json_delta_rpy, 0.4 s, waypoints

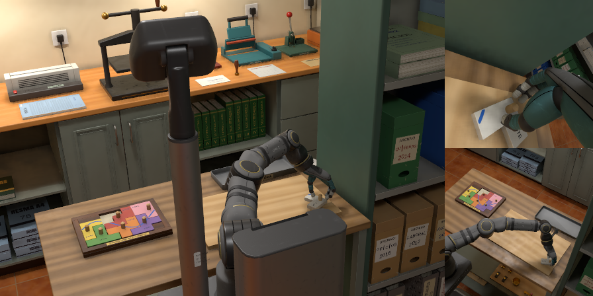R 444 -448 895, 0 0 -100, -59 -81 0, 31, tips 13 18 105, 18 60 105, 3 62 105. Base. Camera -919 430 1851, 84 -33 -44, -39 -92 -5

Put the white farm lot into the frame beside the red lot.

{"arm": {"position": {"x": 0.0, "y": -0.1, "z": -3.4}, "grip": 0.27, "thumb": {"thumb_x": 0.1, "thumb_y": 4.0, "thumb_z": -0.5}, "index": {"index_x": 0.1, "index_y": -4.2, "index_z": 0.1}, "middle": {"middle_x": 0.0, "middle_y": -4.3, "middle_z": 0.0}}}
